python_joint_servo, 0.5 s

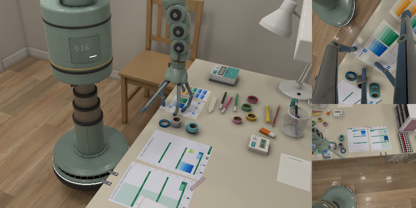R joints -30 25 -12 20 0 9 27, 399 301 12, 7 -8 -99, 89 46 3, 71, tips 0 -45 191, 138 -45 166, 25 35 190, -22 30 192, -138 -45 166. Torso joints 230. Camera 1366 -188 807, -75 32 -58, 36 93 4
arm.servo_j([-0.529, 0.440, -0.216, 0.343, 0.000, 0.149, 0.476])
arm.gripper.move(0.071)
arm.move_thumb(0.000, -0.045, 0.191)
arm.move_index(0.138, -0.045, 0.166)
arm.move_middle(0.025, 0.035, 0.190)
arm.move_ring(-0.022, 0.030, 0.192)
arm.move_little(-0.138, -0.045, 0.166)
torso.move(0.230)

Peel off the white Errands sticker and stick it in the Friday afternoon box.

arm.servo_j([-0.570, 0.407, -0.191, 0.367, 0.048, 0.151, 0.413])
arm.gripper.move(0.069)
arm.move_thumb(0.000, -0.041, 0.191)
arm.move_index(0.139, -0.045, 0.165)
arm.move_middle(0.024, 0.032, 0.191)
arm.move_ring(-0.024, 0.034, 0.192)
arm.move_little(-0.139, -0.045, 0.165)
